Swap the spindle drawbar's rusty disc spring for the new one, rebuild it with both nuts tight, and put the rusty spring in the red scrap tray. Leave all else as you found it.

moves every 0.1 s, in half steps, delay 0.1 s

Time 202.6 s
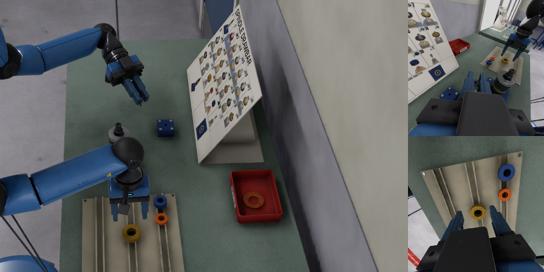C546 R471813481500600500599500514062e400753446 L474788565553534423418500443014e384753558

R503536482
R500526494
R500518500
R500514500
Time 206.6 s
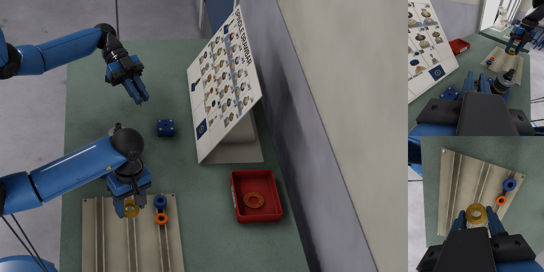C546 R471803482500600500582500557047e400753446 L474789565553534423418500443014e384753558

R490468540500468500500
R490468546500466500500
R491468550500466500500
R489468555501466502500
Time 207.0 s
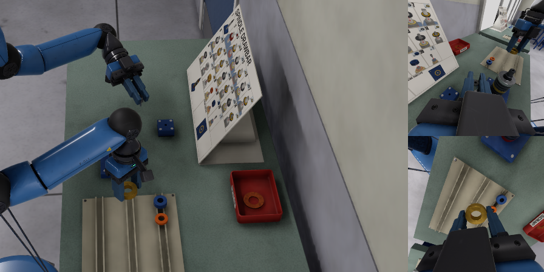C546 R470796491500600500565500576047e402752449 L474789565553534423418500443014e384753558

R488472556501464502500
R488476559500462500500
R488476559500462500500
R486478557500464500500
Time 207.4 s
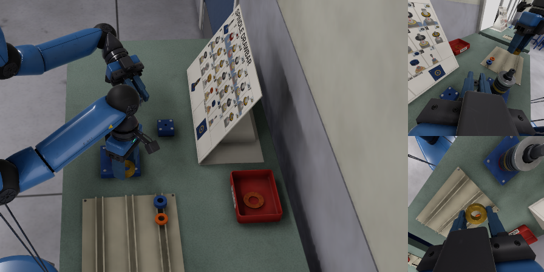C546 R467791504500600499541501591047e405750456 L474789565553534423418500443014e384753558

R485480553500464500500
R487482552500464500500
R488486547501464502500
R489490545501464502500
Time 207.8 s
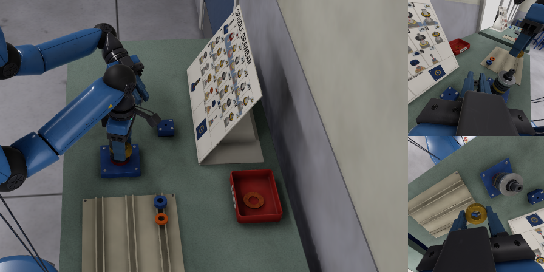C546 R465787516500600499514501599047e408747462 L474789565553534423418500443014e384753558

R490490540502464499500
R490492540502466499500
R490492538500468500500
R491494535500470500500
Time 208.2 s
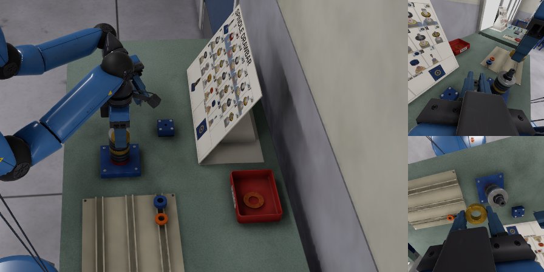C546 R463785526500600500487500599047e409745468 L474789565553534423418500443014e384753558

R492496533500470500500
R492496531500472500500
R494496527500474500500
R496496525500474500500
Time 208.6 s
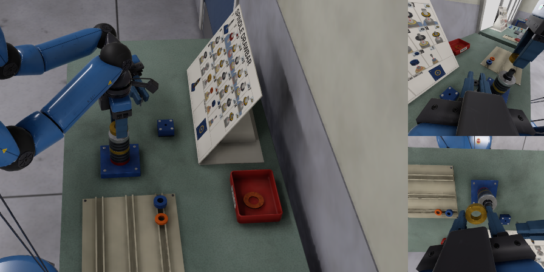C546 R461785533500600499466501594047e411742473 L474789565553534423418500443014e384753558

R496496522501476502500
R496496520503478500500
R496498517502478499500
R496504514500478500500
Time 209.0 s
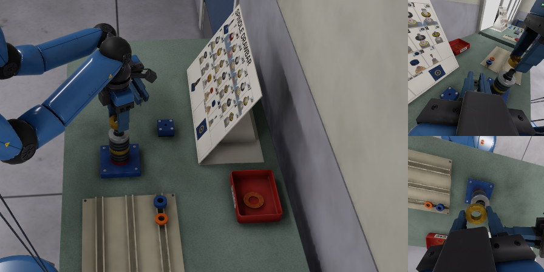C546 R460784538500600500449500586047e411740476 L474789565553534423418500443014e384753558

R496508511500480500500
R497508508500482500500
R497514505500488500500
R500522503
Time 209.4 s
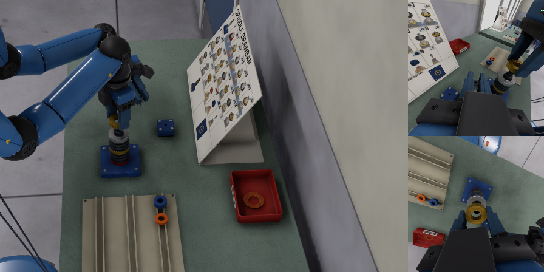C546 R460786540500600500437500577047e411740477 L474789565553534423418500443014e384753558

R500522500
R500518500
R500512500
R500508500
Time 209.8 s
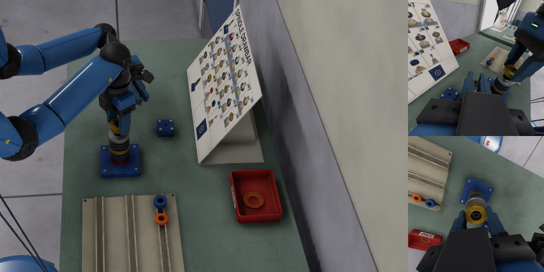C546 R460791541500600500436500577047e411740477 L474789565553534423418500443014e384753558

hold
hold
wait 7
R497500500
R497502500
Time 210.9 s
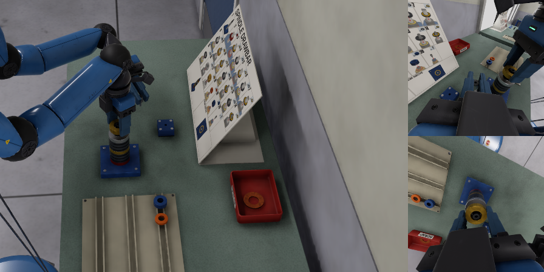C546 R460792541500600500436500577047e411740477 L474789565553534423418500443014e384753558

R499504498
R500504497
R500504500
R500504500
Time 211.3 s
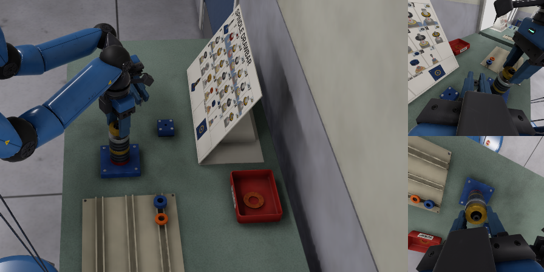C546 R460793540500600500436500577047e411740477 L474789565553534423418500443014e384753558

R500504500
R499506498
hold
R499500498
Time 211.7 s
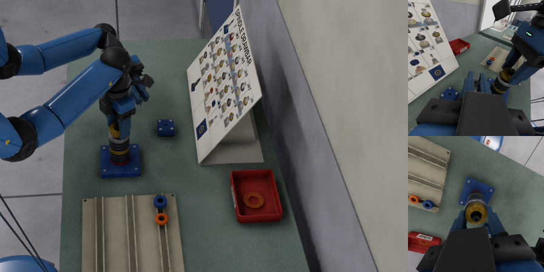C546 R460794541500600500436500577047e411740477 L474789565553534423418500443014e384753558

hold
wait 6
R499502498500516500500
R499502498500536500500
R499502498500564500500
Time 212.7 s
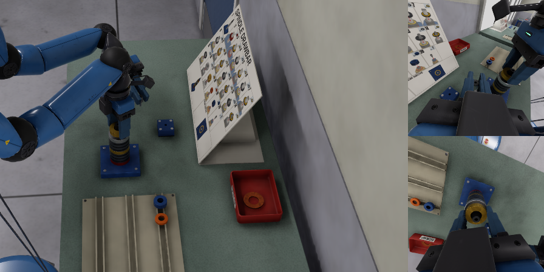C546 R460794541500600500440500580047e411740477 L474789565553534423418500443014e384753558

R499502498500590500500
R497502500500602500500
R497502500500604500500
R497502500500604500500
